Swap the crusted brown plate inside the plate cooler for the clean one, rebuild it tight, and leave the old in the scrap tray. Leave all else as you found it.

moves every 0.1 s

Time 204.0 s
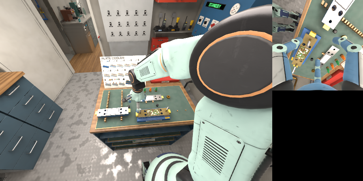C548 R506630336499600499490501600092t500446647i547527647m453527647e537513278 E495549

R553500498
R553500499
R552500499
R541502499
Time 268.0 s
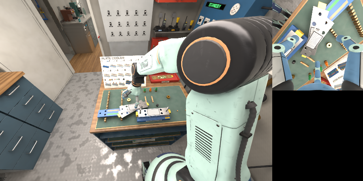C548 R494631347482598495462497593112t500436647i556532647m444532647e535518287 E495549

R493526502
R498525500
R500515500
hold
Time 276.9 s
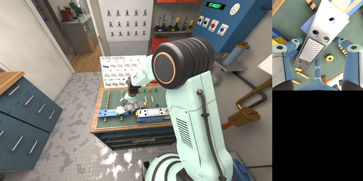C548 R488653348481598496458495591091t500446646i546527646m453527646e527528299 E495549

R509502504500500504500
R509501504500500504500
R509501504499500504500
R506501503
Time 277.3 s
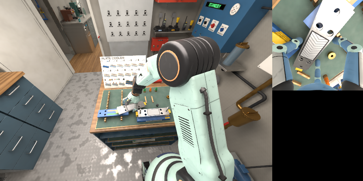C548 R491654349476597496459493591091t500446646i546527646m453527646e530528300 E495549

R503501501500500501500
hold
hold
hold
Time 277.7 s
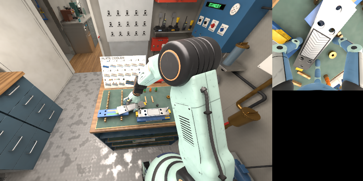C548 R492654350474597496459493591091t500446646i546527646m453527646e531528301 E495549

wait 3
Rt500509500i491494500m509494500
hold
Ri491495500m509495500
Rt500506500i492495500m507496500
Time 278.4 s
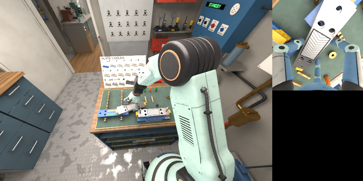C548 R492654350474597496459493591076t500452647i539523647m461523646e531528301 E495549

Rt500509499i492494500m508495500
Rt500511499i492493500m507494500
Rt500513498i493492499m506493500
Rt500515498i495490499m504492500
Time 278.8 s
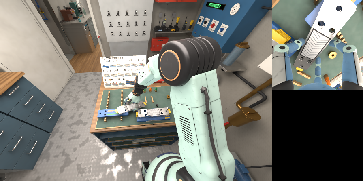C548 R492654350474597496459493591070t500453647i534522647m466522647e531528301 E495549

Rt500517498i497489498m503491499
hold
hold
R500499501
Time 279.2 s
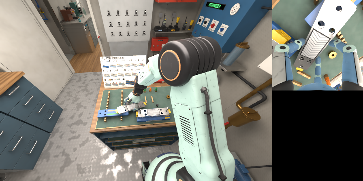C548 R492654350474597496459493591069t500453647i534522647m466522647e531528301 E495549

R500497501
R500495501
R500495501
R500495500
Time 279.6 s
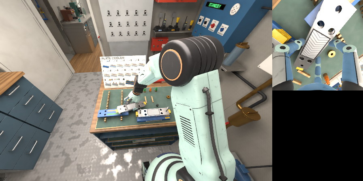C548 R492652350474597496459493591069t500453647i534522647m466522647e531528300 E495549

R500495500
hold
hold
hold
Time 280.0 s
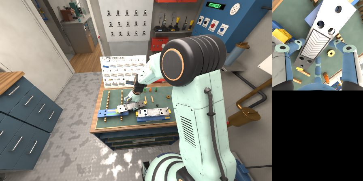C548 R492651350474597496459493591069t500453647i534522647m466522647e531527299 E495549

R500492500
R500485500500501499500
R499479501500503496500
R498477501500504493500
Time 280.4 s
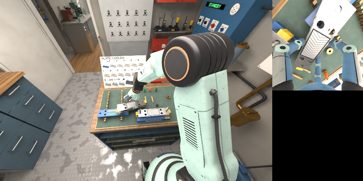C548 R492646350477597496460494592069t500453647i534522647m466522647e532524296 E495549

R498475501501506491500
R499474501501507489500
R500474501501507489500
R503476500501507489500
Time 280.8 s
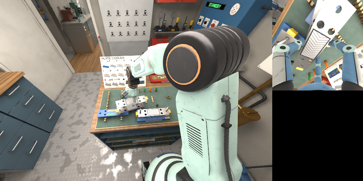C548 R492635350491600499469498595069t500453647i534522647m466522647e531521290 E495549

R512482496501507491500
R521488492500506494500
R530493489500505497500
R537498487500505499500
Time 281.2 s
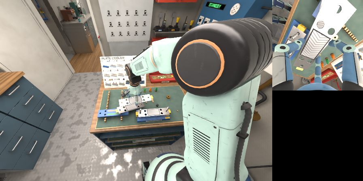C548 R501629348501600501477500597069t500453647i534522647m466522647e534517285 E495549

R540500485500505500500
R539500485499505500500
R539499485499505499500
R539499485500505499500
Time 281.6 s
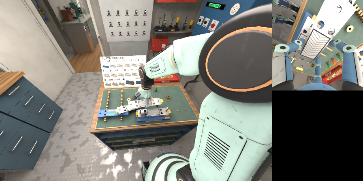C548 R518629341501600500485500599069t500453647i534522647m466522647e542512278 E495549

R537501485500505500500
R533504487500504500500
R522508492499503499500
R511511496
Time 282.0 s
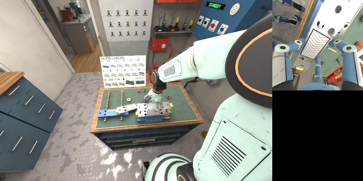C548 R532631336500600500491500600069t500453647i534522647m466522647e546510274 E495549

R503509499
hold
hold
hold
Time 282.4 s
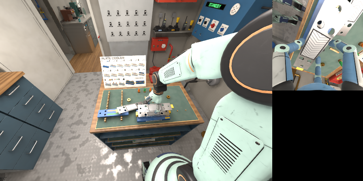C548 R533633335501600500492500600069t500453647i534522647m466522647e546511275 E495549

hold
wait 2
R500501500
R500503500
R500504500
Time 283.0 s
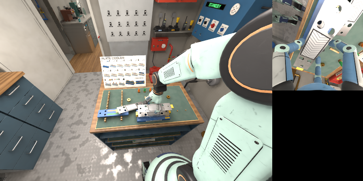C548 R533634335501600500492500600069t500453647i534522647m466522647e546511276 E495549

R500504500
R500504499
R500504499
R500504500
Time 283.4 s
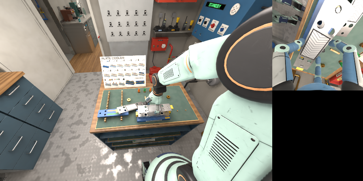C548 R533636335501600500492500600069t500453647i534522647m466522647e546511277 E495549

R500503500
hold
R500500500
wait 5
R501501500
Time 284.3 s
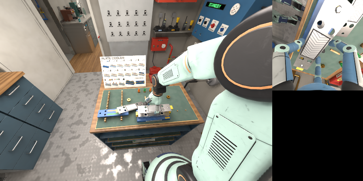C548 R533637335501600500492500600069t500453647i534522647m466522647e546512278 E495549

R501502499
R500504499
R500505500
R500506500
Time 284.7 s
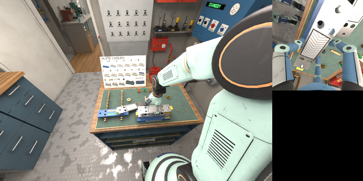C548 R533638335501600500492500600069t500453647i534522647m466522647e546512279 E495549

R500506500
R500506500
R500506500
R500506500
